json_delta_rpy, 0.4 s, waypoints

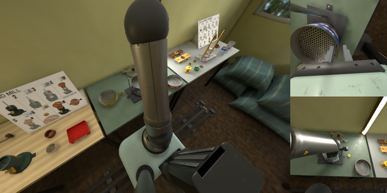R 385 -189 143, 0 0 -100, -94 -35 0, 26. Camera -10 111 731, 45 -31 -84, -57 -82 0

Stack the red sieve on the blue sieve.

{"arm": {"position": {"x": -18.0, "y": -45.5, "z": 16.5}, "rotation": {"roll": 0.0, "pitch": 0.1, "yaw": -13.8}}}
